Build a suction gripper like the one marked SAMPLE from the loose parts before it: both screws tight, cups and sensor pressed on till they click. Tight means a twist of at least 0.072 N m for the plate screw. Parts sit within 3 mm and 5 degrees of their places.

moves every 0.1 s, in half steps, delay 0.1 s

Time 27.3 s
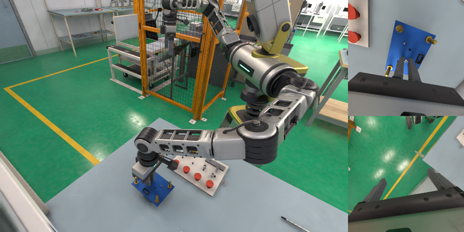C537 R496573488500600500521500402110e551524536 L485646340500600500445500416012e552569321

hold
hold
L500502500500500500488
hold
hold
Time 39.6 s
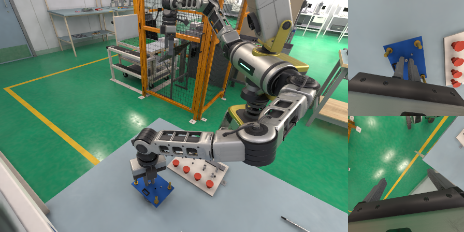C537 R496573488500600500521500402110e550523536 L485646340500600500582500558012e552571322

L500500500500386500500
L500500500500386500500
L500500500500386500500
L500500500500388500500
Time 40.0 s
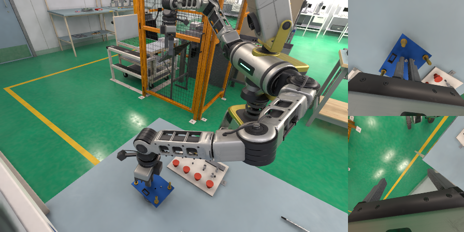C537 R496573488500600500521500402110e550523536 L485646340500600500509500600012e552571322

L500500500500388500500
L500500500498386499500e497494501
L500500500498386499500
L500500500500386500500
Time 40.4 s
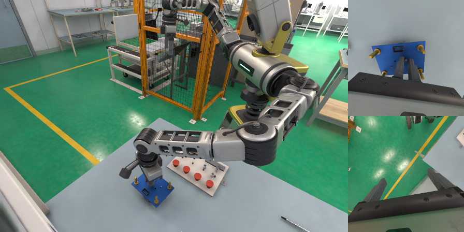C537 R496573489500600500521500402110e551524536 L485646340500600500431500572012e551570322

L501500498500386500500
L500500500500386500500
L500500500500386500500
L500500500500388500500e499490502
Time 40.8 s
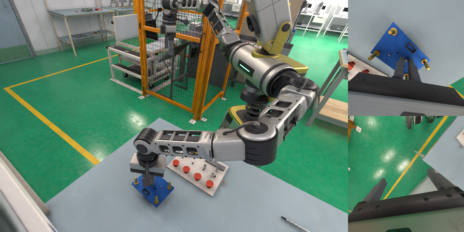C537 R496573488500600500521500402110e551524536 L485646340500600500400500494012e552570321

L500500500500388500500
L500502500500394500500
L500502500500434500500
L500498500500476500500
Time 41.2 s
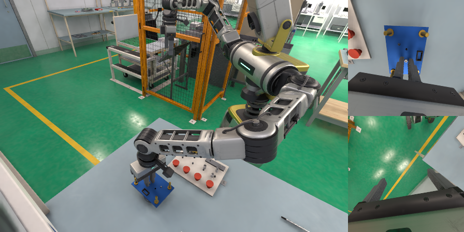C537 R496573489500600500521500402110e550523536 L485646340500600500428500431012e551569322

hold
L500500500
hold
L500504500
L500506500500502500488
